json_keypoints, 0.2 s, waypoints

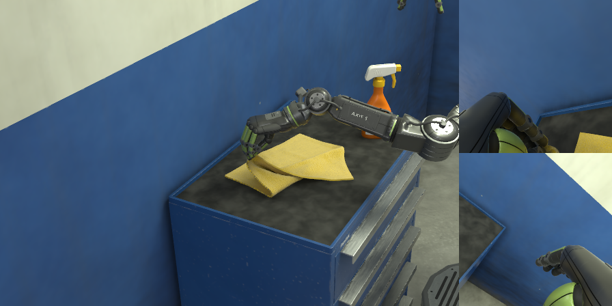R 357 59 336, 0 0 -100, 100 0 0, 96, tips 15 -12 123, 21 106 124, 4 106 125, -13 107 122, -28 104 102. L 589 671 97, 33 26 -91, -74 -52 -42, 0, tips 13 -37 123, 21 -49 125, 3 -46 125, -12 -47 122, -28 -49 109. Camera -158 1861 867, 49 -72 -48, -84 -54 -6
{"right": {"points": [357.3, 58.7, 456.4, 299.1, 58.6, 336.5, 415.1, 58.6, 336.3], "thumb": [14.9, -12.0, 123.1], "index": [21.1, 105.6, 124.2], "middle": [3.9, 106.3, 125.3], "ring": [-12.6, 106.7, 121.6], "little": [-28.2, 104.3, 102.2]}, "left": {"points": [549.3, 640.4, 206.0, 581.7, 665.8, 92.8, 596.5, 676.3, 101.1], "thumb": [13.4, -36.8, 123.2], "index": [21.1, -48.6, 125.1], "middle": [3.1, -46.3, 124.8], "ring": [-12.4, -47.2, 121.9], "little": [-27.8, -48.8, 109.1]}}

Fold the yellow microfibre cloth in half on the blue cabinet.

{"right": {"points": [357.2, 58.8, 456.2, 299.0, 58.7, 336.3, 415.0, 58.6, 336.1]}, "left": {"points": [572.5, 635.6, 174.3, 605.2, 661.8, 61.5, 620.0, 672.3, 70.0], "thumb": [20.2, -70.8, 105.0], "index": [18.4, -26.5, 113.4], "middle": [5.1, -37.1, 118.9], "ring": [-12.4, -47.7, 121.9]}}
